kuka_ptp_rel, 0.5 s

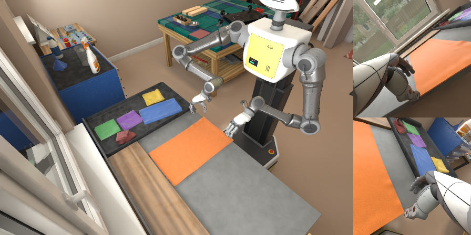R joints 59 46 -90 132 44 -104 154, 471 -152 69, -10 14 -98, 60 -78 -17, 55, tips 13 15 134, 25 86 135, 7 86 135, -11 87 131. L joints -3 25 -56 129 -37 -77 60, 437 114 64, 33 1 -94, -94 -1 -33, 54, tips 13 -16 134, 25 -86 136, 6 -86 135, -11 -87 132. Torso joints 762. Base. Camera 1135 614 1061, -37 -59 -72, -81 59 -7

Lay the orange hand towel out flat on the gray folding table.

R: PTP_REL {A1 2.93, A2 0.30, A3 -6.59, A4 1.94, A5 -9.68, A6 3.63, A7 -10.88}
R: GRIP(54.8)
L: PTP_REL {A1 -0.19, A2 -0.09, A3 -0.30, A4 -0.36, A5 -1.46, A6 0.76, A7 0.53}
L: GRIP(54.0)
